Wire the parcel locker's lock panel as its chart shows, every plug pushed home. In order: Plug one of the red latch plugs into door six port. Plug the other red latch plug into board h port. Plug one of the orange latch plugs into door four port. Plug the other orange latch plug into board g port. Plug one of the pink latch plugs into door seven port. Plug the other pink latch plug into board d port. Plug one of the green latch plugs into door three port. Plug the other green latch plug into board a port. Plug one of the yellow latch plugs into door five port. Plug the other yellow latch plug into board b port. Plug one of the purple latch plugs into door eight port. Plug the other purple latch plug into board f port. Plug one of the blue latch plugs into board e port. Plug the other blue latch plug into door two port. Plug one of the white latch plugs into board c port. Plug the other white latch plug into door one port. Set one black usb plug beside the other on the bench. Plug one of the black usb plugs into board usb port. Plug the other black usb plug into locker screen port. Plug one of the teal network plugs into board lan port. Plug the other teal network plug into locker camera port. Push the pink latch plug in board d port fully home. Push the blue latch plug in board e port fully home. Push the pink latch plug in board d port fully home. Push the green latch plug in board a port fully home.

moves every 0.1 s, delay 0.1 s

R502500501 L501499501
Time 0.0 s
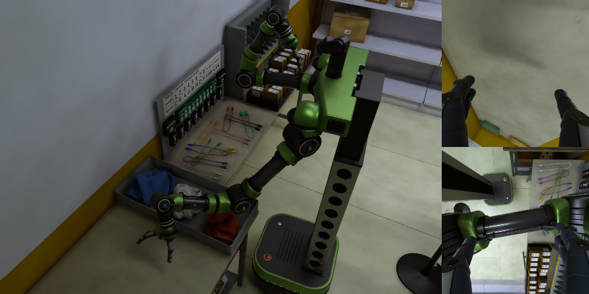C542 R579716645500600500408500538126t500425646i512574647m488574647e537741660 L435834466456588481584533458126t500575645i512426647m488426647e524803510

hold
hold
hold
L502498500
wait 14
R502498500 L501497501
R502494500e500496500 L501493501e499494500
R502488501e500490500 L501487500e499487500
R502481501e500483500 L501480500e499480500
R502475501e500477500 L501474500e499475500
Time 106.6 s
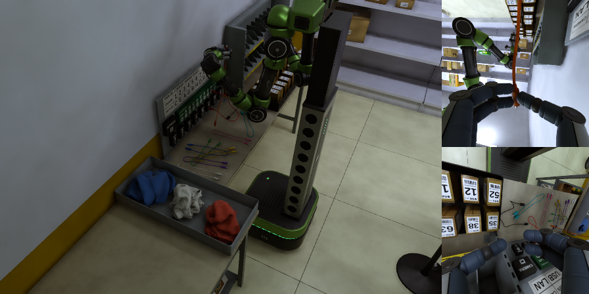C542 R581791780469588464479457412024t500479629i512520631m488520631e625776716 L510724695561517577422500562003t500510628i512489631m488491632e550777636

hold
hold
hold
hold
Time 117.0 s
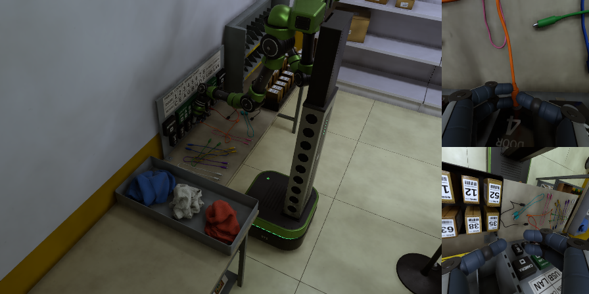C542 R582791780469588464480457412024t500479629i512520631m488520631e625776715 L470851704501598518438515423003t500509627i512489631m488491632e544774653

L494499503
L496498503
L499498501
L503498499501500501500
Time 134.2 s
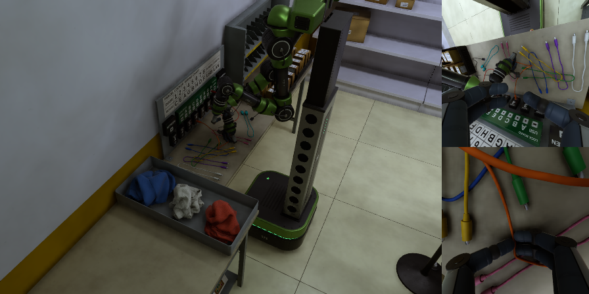C542 R516869679499600504441497581000t500490628i512506631m488506631e575766716 L505791638513588546437543435022t500520629i512481630m488481631e582776637

Rt500498501i500495500m500494499
Rt500501499i500497498m500497498
Rt500506497i500495496m500494496
Rt500511495i500493495m500492495
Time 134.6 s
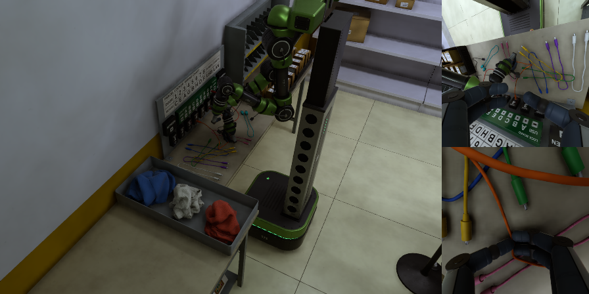C542 R516870679499600504441497581000t500490628i512504630m488503631e575766716 L505791638513588546437543435022t500520629i512481630m488481631e582776637

Rt500511494i500492495m500492495
R502503502500500500500
Rt500509495
hold
hold
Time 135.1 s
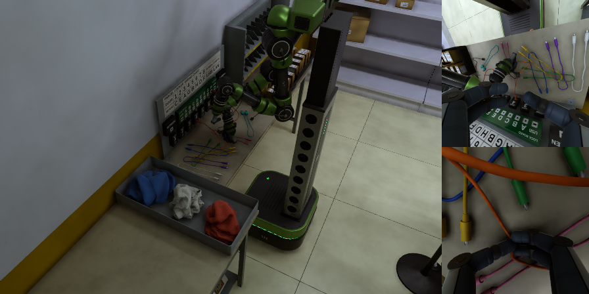C542 R516870679499600503441497581000t500492627i512503629m488502630e574766716 L505791638513588546437543435022t500520629i512481630m488481631e582776637

R501500502
R501498500
R503494495
R506491488
R510489478
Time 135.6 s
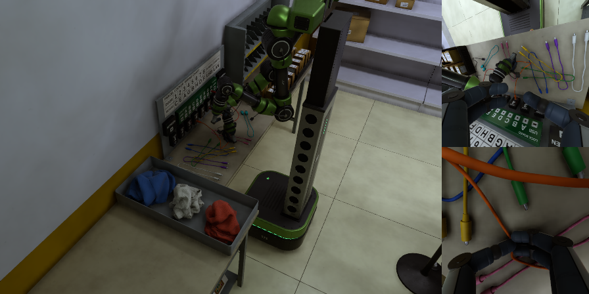C542 R516869679499600504441497581000t500492628i512503630m488503630e576767716 L504791638513588546437543435022t500520629i512481630m488481631e582776637

R514490469
R516492462
R518496459
R518498458
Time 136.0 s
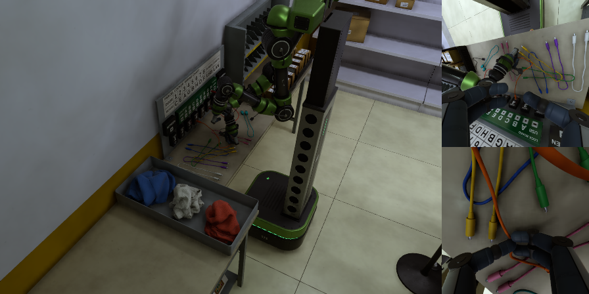C542 R521866669499600504441496581000t500492628i512503630m488503630e579767712 L505791638513588546437543435022t500520629i512481630m488481631e582776637

R518500458
R517502458
R517504460
R515506466
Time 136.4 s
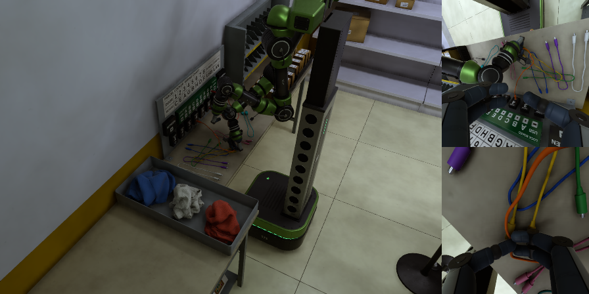C542 R526866655499600504441496581000t500492628i512503630m488503630e578765705 L504791638513588546437543435022t500520629i512481630m488481631e582776637

R512507474
R508505485
hold
hold
